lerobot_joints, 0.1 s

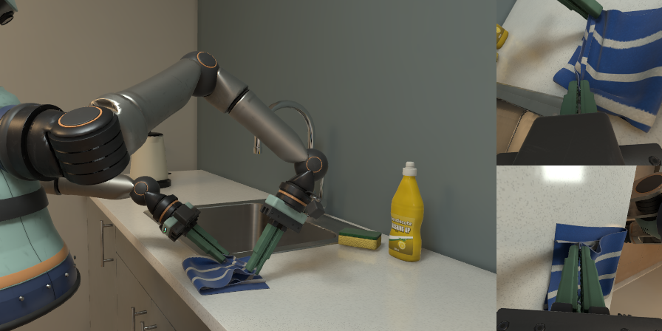R joints 117 9 130 93 43 79 68, 298 -417 945, -32 41 -85, -54 66 52, 3. L joints 69 -14 -91 64 91 -31 -57, 376 -322 931, -3 -83 -56, -84 33 -44, 3. Torso joints 368. Camera -531 -649 1260, 95 28 -13, 29 -96 2
{"right_j1.pos": 117.1, "right_j2.pos": 8.7, "right_j3.pos": 129.6, "right_j4.pos": 92.7, "right_j5.pos": 42.6, "right_j6.pos": 78.7, "right_j7.pos": 68.0, "right_grip.pos": 4, "left_j1.pos": 68.8, "left_j2.pos": -14.0, "left_j3.pos": -91.3, "left_j4.pos": 64.1, "left_j5.pos": 90.8, "left_j6.pos": -30.9, "left_j7.pos": -57.4, "left_grip.pos": 4, "t1.pos": 367.7}

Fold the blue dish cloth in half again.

{"right_j1.pos": 117.8, "right_j2.pos": 7.5, "right_j3.pos": 129.5, "right_j4.pos": 94.5, "right_j5.pos": 43.5, "right_j6.pos": 76.0, "right_j7.pos": 67.3, "right_grip.pos": 0, "left_j1.pos": 70.7, "left_j2.pos": -14.6, "left_j3.pos": -92.7, "left_j4.pos": 64.4, "left_j5.pos": 91.0, "left_j6.pos": -30.5, "left_j7.pos": -55.1, "left_grip.pos": 6, "t1.pos": 367.6}
